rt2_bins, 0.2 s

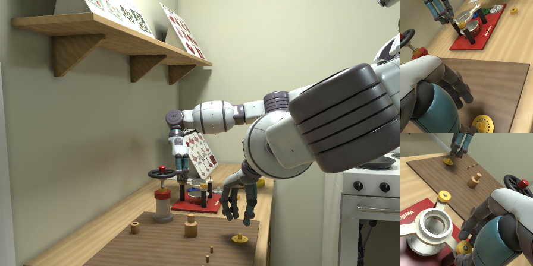R 845 -121 115, 0 0 -100, -43 90 0, 21, tips 22 36 153, 33 78 154, 9 77 154. L 528 151 86, 0 1 -100, -85 53 0, 40, tips 21 -28 153, 34 -88 154, 9 -88 154. Base. Camera 281 1089 457, 37 -92 -12, -93 -37 -1

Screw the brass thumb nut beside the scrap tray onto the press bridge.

0 128 128 128 128 128 128 214 128 128 128 128 127 128 128 128 128 128 128 128 128 128 128 170 128 128 128 128 128 128 128 128 128 128 128 128
